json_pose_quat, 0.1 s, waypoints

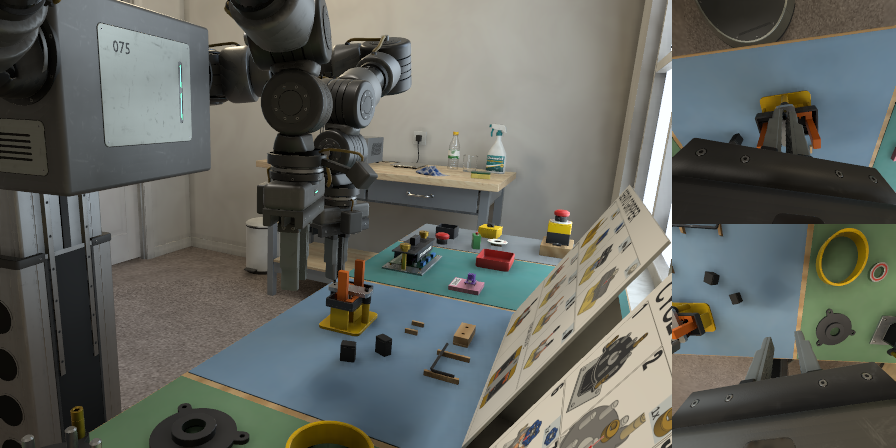R 440 -138 160, 0 0 -100, 11 -99 0, 30. L 421 99 88, 0 0 -100, 50 87 0, 7. Base. Camera 654 -676 361, -28 93 -23, 95 30 4
{"right": {"position": [0.440, -0.138, 0.160], "rotation": [0.000, 0.998, 0.057, -0.001], "gripper": 0.030}, "left": {"position": [0.421, 0.099, 0.088], "rotation": [0.001, -0.257, -0.966, 0.000], "gripper": 0.007}, "base": [0.000, 0.000, 0.000]}

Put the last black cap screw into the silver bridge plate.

{"right": {"rotation": [0.001, 0.998, 0.056, 0.000]}, "left": {"position": [0.422, 0.101, 0.087], "rotation": [-0.001, -0.260, -0.966, 0.002], "gripper": 0.000}, "base": [0.001, 0.000, -0.001]}
